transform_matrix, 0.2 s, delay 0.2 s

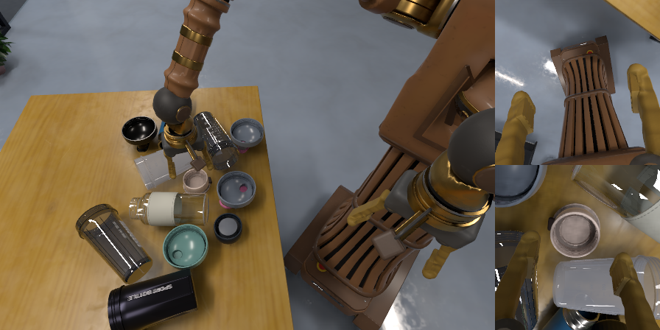R 462 -474 85, 0 0 -100, 84 -54 -1, 78. L 429 -42 275, 0 0 -100, 0 -100 0, 100. Camera 675 -109 665, -44 -37 -82, -65 76 1
right matrix: 0.545 0.839 -0.004 0.462 0.839 -0.545 0.005 -0.474 0.002 -0.006 -1.000 0.085; gripper: 0.078
left matrix: 1.000 0.000 -0.002 0.429 0.000 -1.000 0.001 -0.042 -0.002 -0.001 -1.000 0.275; gripper: 0.100

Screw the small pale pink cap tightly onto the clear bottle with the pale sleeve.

right matrix: 0.545 0.838 0.002 0.463 0.838 -0.545 0.002 -0.472 0.003 0.000 -1.000 0.030; gripper: 0.038
left matrix: 1.000 0.000 -0.001 0.428 0.000 -1.000 0.001 -0.043 -0.001 -0.001 -1.000 0.275
